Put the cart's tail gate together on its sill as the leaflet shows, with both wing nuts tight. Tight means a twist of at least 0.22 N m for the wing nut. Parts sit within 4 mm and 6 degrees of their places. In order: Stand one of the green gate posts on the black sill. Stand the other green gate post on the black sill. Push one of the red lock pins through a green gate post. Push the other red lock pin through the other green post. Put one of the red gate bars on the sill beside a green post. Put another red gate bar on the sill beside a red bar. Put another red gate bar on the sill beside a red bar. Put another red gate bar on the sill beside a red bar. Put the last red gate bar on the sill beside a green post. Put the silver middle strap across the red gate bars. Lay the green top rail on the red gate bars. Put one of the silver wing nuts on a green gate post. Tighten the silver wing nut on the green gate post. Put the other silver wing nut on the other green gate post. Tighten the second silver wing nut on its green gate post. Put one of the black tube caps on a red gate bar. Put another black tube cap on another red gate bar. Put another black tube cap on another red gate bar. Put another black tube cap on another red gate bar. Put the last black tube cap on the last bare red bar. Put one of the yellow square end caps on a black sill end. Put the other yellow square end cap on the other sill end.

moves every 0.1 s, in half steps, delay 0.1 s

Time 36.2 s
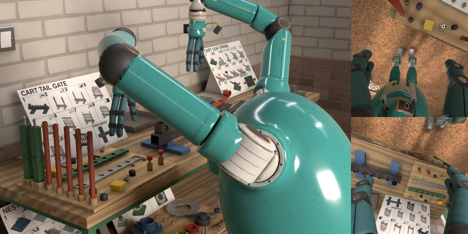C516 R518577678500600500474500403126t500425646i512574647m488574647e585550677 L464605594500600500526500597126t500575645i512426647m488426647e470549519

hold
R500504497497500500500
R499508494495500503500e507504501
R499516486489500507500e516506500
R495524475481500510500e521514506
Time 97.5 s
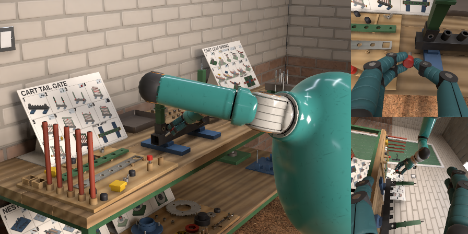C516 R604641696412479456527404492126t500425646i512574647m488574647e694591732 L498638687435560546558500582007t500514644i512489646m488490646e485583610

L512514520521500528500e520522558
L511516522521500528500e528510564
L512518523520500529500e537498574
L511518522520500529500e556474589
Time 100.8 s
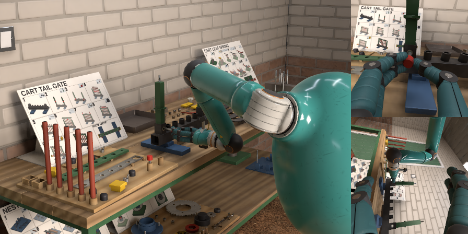C516 R604641696412479456527404492126t500425646i512574647m488574647e694591732 L500645703415497553553500585007t500513644i512489646m488490646e518581655

L495500503e516492508
L495500503
L495498503
L495500503500498500500
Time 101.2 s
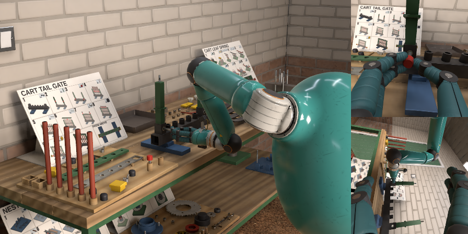C516 R604641696412479457527404492126t500425646i512574647m488574647e694591732 L499645703415497553553500585007t500513644i512489646m488490646e520579656

L495500503
L495502503
L493500505
L493500505
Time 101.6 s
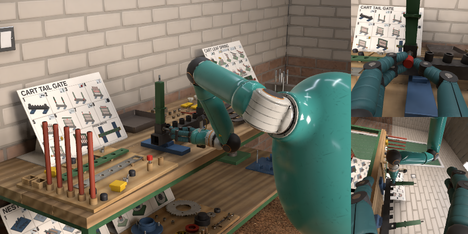C516 R604641696412479456527404492126t500425646i512574647m488574647e694591732 L498645704415497552552500585007t500513644i512489646m488490646e520580656

L493500505
L493500505
L493500505
L493500502
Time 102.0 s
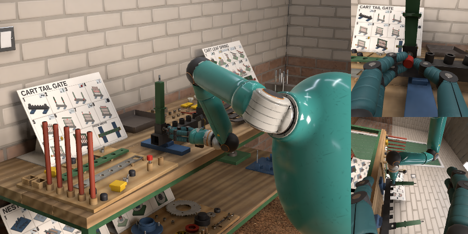C516 R604641696412479456527404492126t500425646i512574647m488574647e694591732 L496645705415497552552500585007t500513644i512489646m488490645e520580656

L492500504
L491500505
L491500505
L491500505
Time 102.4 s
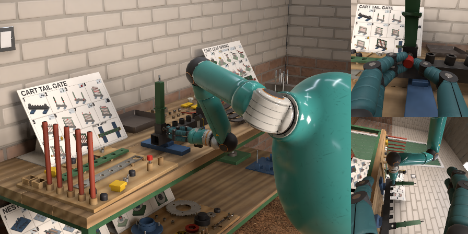C516 R604641696412479457527404492126t500425646i512574647m488574647e694591732 L495645706415497552552500585007t500513644i512489646m488490645e519579655

L491500505t500472484i500525486
L489500504
L500500500
L501500498
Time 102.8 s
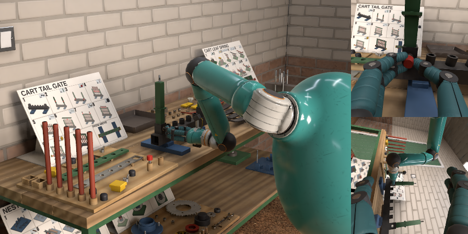C516 R604641696412479456527404492126t500425646i512574647m488574647e694591732 L494645706415497552552500585007t500514644i512489646m488491645e519579655

hold
L498500499
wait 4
L497500500
L496498502
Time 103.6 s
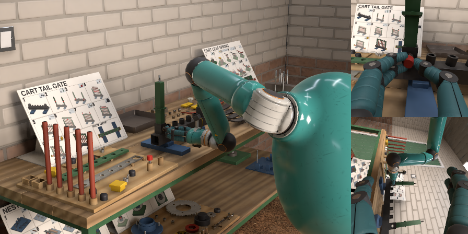C516 R604641696412479456527404492126t500425646i512574647m488574647e694591732 L494645706415497552552500585007t500514644i512489646m488491645e519580655

L495498503
L493500505
L493500505
L492498506
L489498507
L489500507
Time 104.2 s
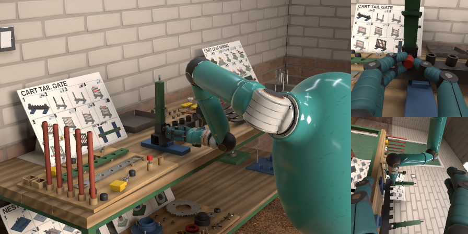C516 R604641696412479456527404492126t500425646i512574647m488574647e694591732 L494645707415497552552500585006t500514644i512489646m488491645e519580655

L489500507
hold
L492498506
L489498507
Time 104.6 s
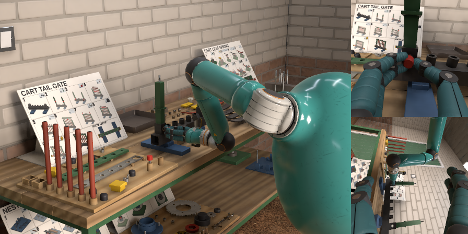C516 R604641696412479456527404492126t500425646i512574647m488574647e694591732 L493645707415497552552500585007t500514644i512489646m488491645e519580655

L489498507
L491500508
L491500508
L492500506
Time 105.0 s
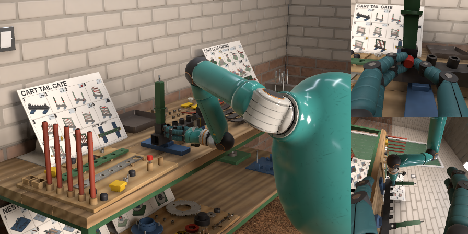C516 R604641696412479456527404492126t500425646i512574647m488574647e694591732 L492645708415497552552500585007t500514644i512489646m488491645e519580655

L491500505
hold
L493500505
hold
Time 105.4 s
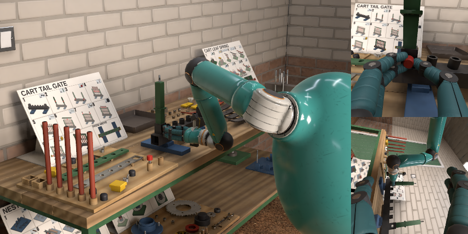C516 R604641696412479456527404492126t500425646i512574647m488574647e694591732 L492645708415497552552500585007t500514644i512489646m488491645e519580655

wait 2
L493500505
L492500506
hold
L492500506
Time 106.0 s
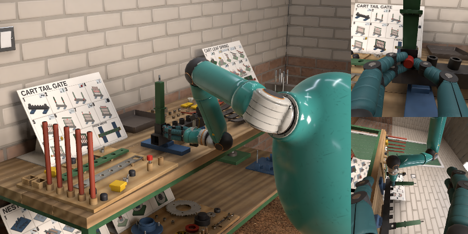C516 R604641696412479456527404492126t500425646i512574647m488574647e694591732 L491645708415497552552500585007t500514644i512489646m488491645e519580655

hold
L492500506
hold
L489500507
hold
Lm500522489
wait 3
L499502502t500481491i500517492m500515494
Lt500495499i500504499m500504499
Lt500501500i500499500m500499500
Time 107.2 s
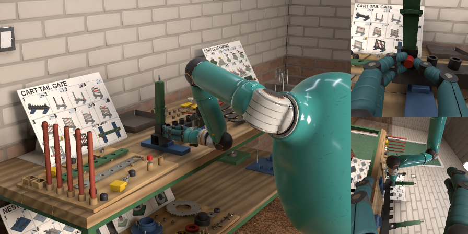C516 R604641696412479456527404492126t500425646i512574647m488574647e694591732 L491645709415497552552500585007t500514644i512489646m488490646e518580655

Lt500502500i500498500m500498500
Lt500503499i500497499m500497499
Lt500505500i500495500m500493500
Lt500508500i500492500m500489501
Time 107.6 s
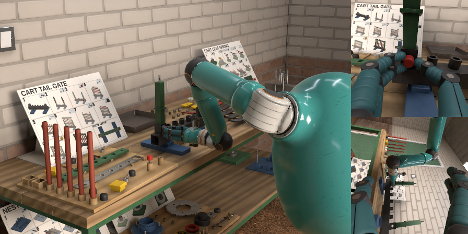C516 R604641696412479456527404492126t500425646i512574647m488574647e694591732 L491646709415497552552500585013t500517644i512485646m488488645e518580655

Lt500508501i500491501m500488502
Lt500503501i500492501m500489502
Li500497500m500491501
Li500501500m500498500
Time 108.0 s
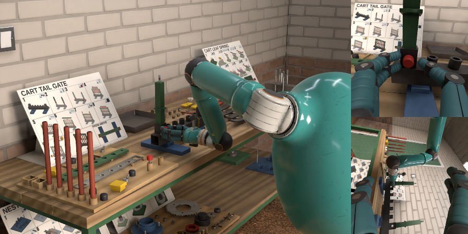C516 R604641696412479456527404492126t500425646i512574647m488574647e694591732 L491646709415497552552500585030t500524645i512476647m488476647e518580655

L504498498m500502500
L505498497t500495500i500504500m500505500
Li500505500m500505500
Lt500495500m500505500
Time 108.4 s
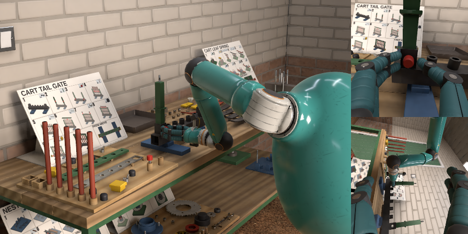C516 R604641696412479456527404492126t500425646i512574647m488574647e694591732 L492645708415497552552500585026t500521646i512479646m488477647e519580655

Lt500495500i500505500m500505500
Lt500495500i500505500m500505500
Lt500495500m500505500
Lt500499500i500505500m500505500
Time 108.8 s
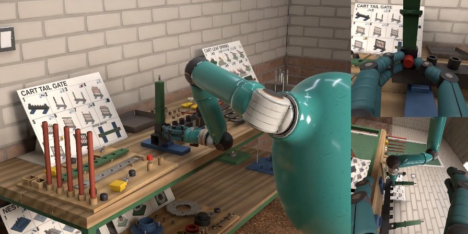C516 R604641696412479456527404492126t500425646i512574647m488574647e694591732 L492645708415497552552500585015t500516646i512484647m488483647e519580655

Li500500499m500505500
Li500499500m500502500
Lt500489495i500507497m500506497
Lt500478490i500516494m500514494
Lt500475487i500519492m500517492
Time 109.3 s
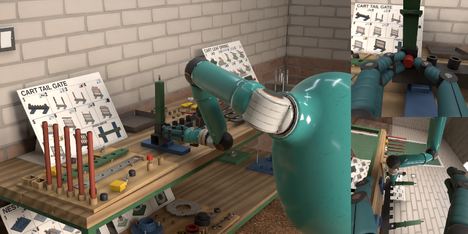C516 R604641696412479456527404492126t500425646i512574647m488574647e694591732 L492645708415497552552500585011t500514645i512486646m488487646e519580655

Lt500477488
L500500500
L496500502t500476487i500520492m500518492
L492500504t500478489i500518493m500516493
L489500507t500476487i500520491m500518491
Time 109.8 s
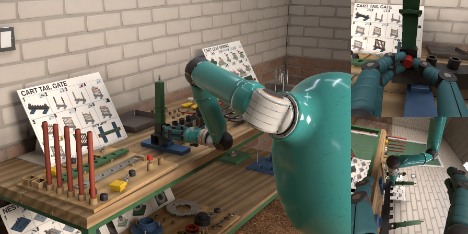C516 R604641696412479456527404492126t500425646i512574647m488574647e694591732 L491645709415497552552500585008t500512645i512486646m488487646e519580655

L489500507t500473485i500522490m500521490
L489500507t500470482i500524488m500523489
hold
hold
hold
L488500506
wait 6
L499502502500500500500t500480489i500517493m500516493
Lt500495498i500504499m500504499
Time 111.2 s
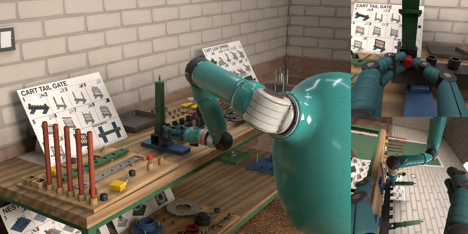C516 R604641696412479456527404492126t500425646i512574647m488574647e694591732 L491645709415497552552500585008t500512644i512487646m488487645e518580655

Lt500501500i500499500m500499500
Lt500502500i500498500m500498500
Lt500503500i500497500m500497500
Lt500506500i500495500m500495500
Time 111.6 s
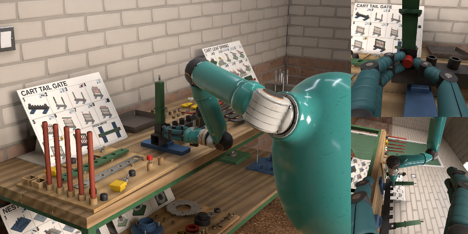C516 R604641696412479456527404492126t500425646i512574647m488574647e694591732 L492645709415497552552500585012t500514645i512485646m488486646e519580655

Lt500513500i500489500m500487500
Li500487500m500485501
Lt500507500i500488500m500486501
Li500497501m500494501
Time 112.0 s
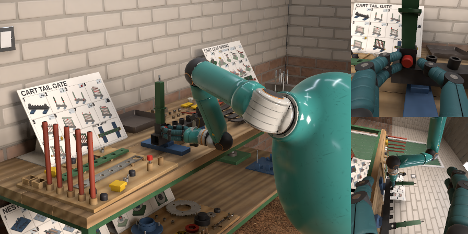C516 R604641696412479456527404492126t500425646i512574647m488574647e694591732 L491646709415497552552500585032t500525645i512476646m488476646e519580655

L501500498i500502500m500501500
L509500492m500504500
L517498485
L526498480
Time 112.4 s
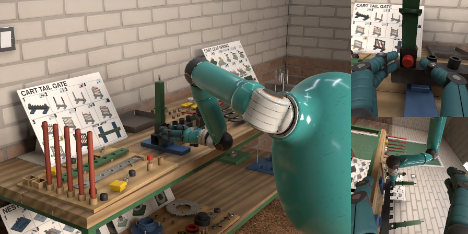C516 R604641696412479456527404492126t500425646i512574647m488574647e694591732 L492646708415497552552500585037t500527645i512473646m488472646e519580655

L528498481
hold
L504500498
hold
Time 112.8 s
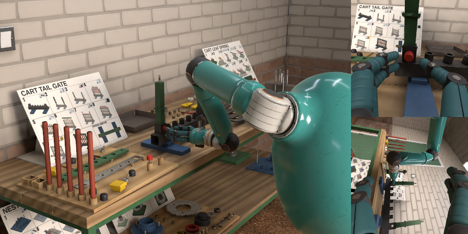C516 R604641696412479456527404492126t500425646i512574647m488574647e694591732 L497645705415497552552500585036t500527645i512473646m488474646e520580656

hold
L495500496t500495500i500505500m500505500
L491500495t500496500i500504500
L488500493i500504500
L489500494t500496500i500504500m500504500
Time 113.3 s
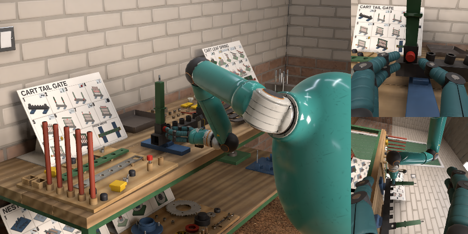C516 R604641696412479456527404492126t500425646i512574647m488574647e694591732 L496645704415497552552500585030t500524645i512476646m488477646e519579655

L493500497i500504500m500504500
Lt500496500i500504500m500504500
Lt500496500i500504500m500504500
Li500504500m500504500
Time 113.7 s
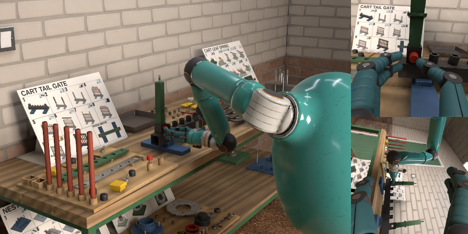C516 R604641696412479456527404492126t500425646i512574647m488574647e694591732 L494645703415497552552500585022t500520645i512481646m488481646e518579654

Lt500496500i500504500m500504500
Li500504500m500504500
Lt500496500i500504500m500504500
Li500504500m500504500
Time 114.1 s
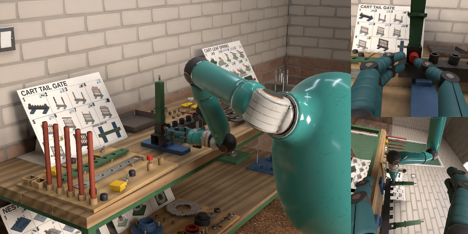C516 R604641696412479456527404492126t500425646i512574647m488574647e694591732 L494645703415497552552500585013t500516645i512485646m488486646e518579654

Lt500496500i500504500m500505500
Li500504500m500505500
Lt500496500i500504500m500505500
Li500504500m500505500
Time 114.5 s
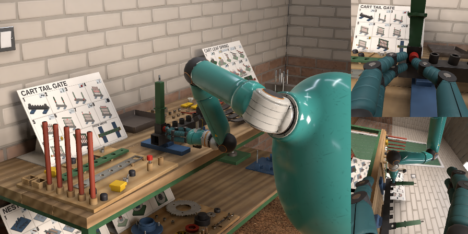C516 R604641696412479456527404492126t500425646i512574647m488574647e694591732 L494645703415497552552500585005t500512645i512489646m488491647e518579654

Lt500496501i500505500m500504500
Lt500496501i500505500
Lt500498500i500501500m500501500
Lt500492496i500507497m500507497
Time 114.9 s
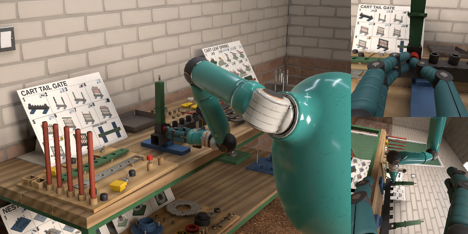C516 R604641696412479456527404492126t500425646i512574647m488574647e694591732 L494645703415497552552500585000t500508646i512494647m488495647e518579654

Lt500481489i500515492m500516492
Lt500472481i500523487m500523486
Lt500472481i500522487m500523486
Lt500475482
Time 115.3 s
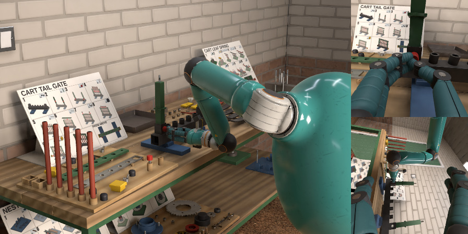C516 R604641696412479456527404492126t500425646i512574647m488574647e694591732 L494645703415497552552500585000t500502643i512499645m488499645e518579654

L498500506t500478484
L494500513i500518489m500518489
L491500514
L491500511
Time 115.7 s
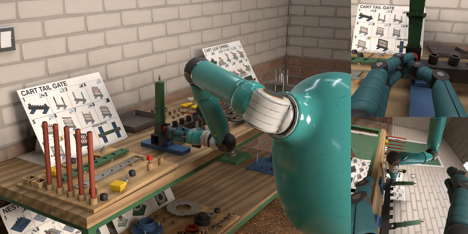C516 R604641696412479456527404492126t500425646i512574647m488574647e694591732 L494645705415497552552500585000t500499641i512501644m488502643e518579655

L490500510
L489500507
hold
hold
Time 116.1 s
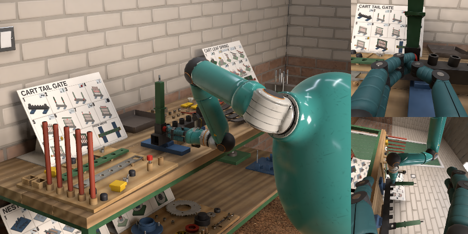C516 R604641696412479456527404492126t500425646i512574647m488574647e694591732 L493645705415497552552500585000t500499641i512502643m488503643e518579654

L491500508
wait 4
L490500510
hold
L491500508
hold
hold
L490500510
hold
hold
L497500503t500480485i500517490m500516490
L499500502t500488492i500510495m500509495
L507500495t500507501i500493501m500492501
L516500487t500511504i500490503m500489503
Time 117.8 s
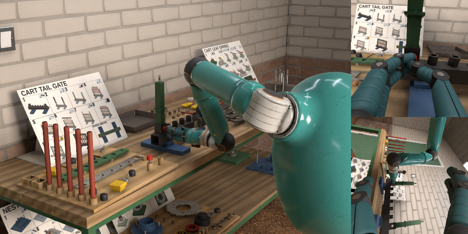C516 R604641696412479457527404492126t500425646i512574647m488574647e694591732 L493645706415497552552500585000t500499641i512502643m488503643e518579655

L525498479t500519504i500482503m500481503
L527496476497500497500t500512504i500490503m500489503
L520494475494502492500t500518504i500485502m500483503
L511490473491502485500t500505501i500495501m500495501
